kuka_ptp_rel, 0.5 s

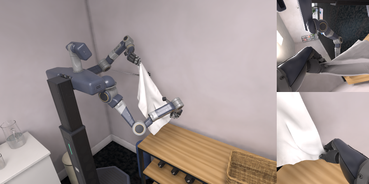R joints 74 46 -38 72 66 -90 -29, 459 -465 241, -5 35 -93, 99 12 -1, 0, tips 17 44 125, 24 57 127, 4 51 125, -12 47 122, -28 49 109. L joints -17 106 -47 38 119 -100 -122, 410 -215 655, 11 -80 -59, 99 6 10, 0, tips 16 -41 125, 22 -52 126, 3 -49 125, -12 -47 122, -28 -49 110. Torso joints 640. Camera -544 -1021 999, 68 60 -42, 63 -78 -8

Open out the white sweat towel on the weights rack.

R: PTP_REL {A1 0.52, A2 9.91, A3 -0.53, A4 -4.22, A5 -5.11, A6 3.64, A7 -3.80}
L: PTP_REL {A1 2.65, A2 -3.90, A3 -2.47, A4 5.35, A5 -0.64, A6 8.68, A7 2.24}
